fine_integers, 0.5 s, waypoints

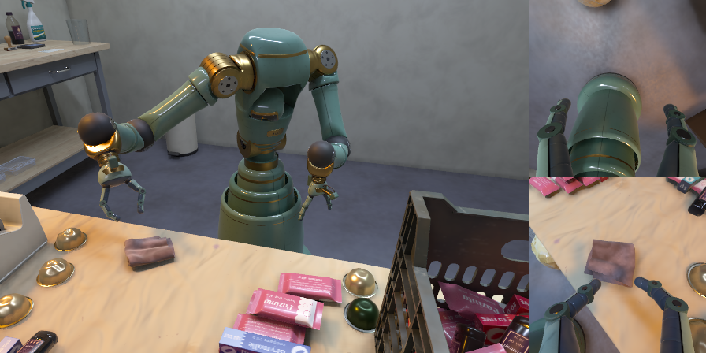R 363 -496 805, 70 6 -71, 9 -100 0, 31, tips 0 -21 96, 0 21 97. L 355 -39 643, 0 0 -100, 0 -100 0, 83, tips 0 50 96, 0 -49 97. Camera 932 -548 1165, -75 45 -48, 51 86 1
36269,-49633,80530,-28737,-1237,-11804,3097,0,-2107,9641,0,2080,9670,35526,-3853,64303,-31396,-13,31,8320,0,4964,9637,0,-4932,9672

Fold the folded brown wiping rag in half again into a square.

37265,-49003,81557,-29861,-51,-9707,3078,0,-2112,9633,0,2082,9653,35528,-3863,64305,-31407,-14,16,8320,0,4964,9637,0,-4932,9672
